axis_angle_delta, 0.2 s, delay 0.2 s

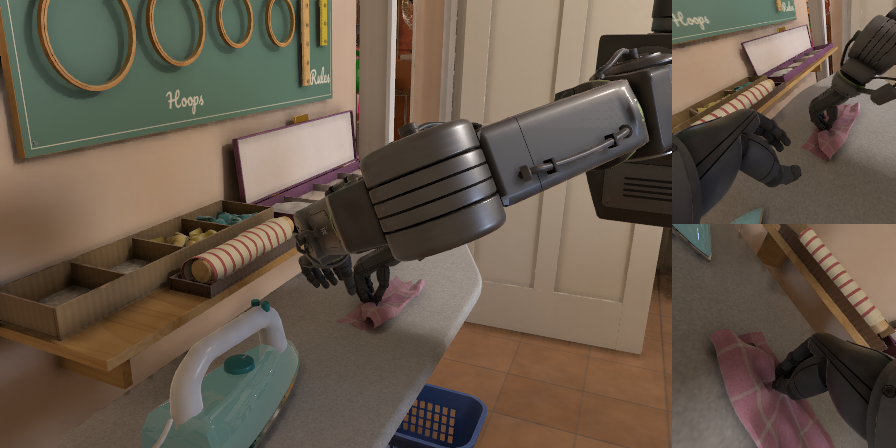R 483 16 894, 2 0 -100, 93 38 2, 0, tips 12 33 104, 19 42 105, 3 41 105, -11 38 102, -24 40 92. L 450 176 1002, -13 -42 -90, -84 52 -13, 28, tips 13 -19 105, 18 -60 105, 3 -60 105, -11 -61 102, -24 -62 92. Base. Camera 37 911 1366, 48 -82 -30, -87 -50 0

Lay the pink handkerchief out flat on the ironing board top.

right position: -0.3 -0.1 1.6; gripper: 0.0; thumb: 0.2 1.5 -0.6; index: -0.2 -0.9 -0.4; middle: 0.1 -0.4 -0.2; ring: 0.0 0.0 0.0; little: 0.0 0.0 0.0
left position: 0.0 0.0 0.0; gripper: 2.8; thumb: 0.0 0.0 0.0; index: 0.0 0.0 0.0; middle: 0.0 -0.1 0.0; ring: 0.0 0.0 0.0; little: 0.0 -0.1 0.0
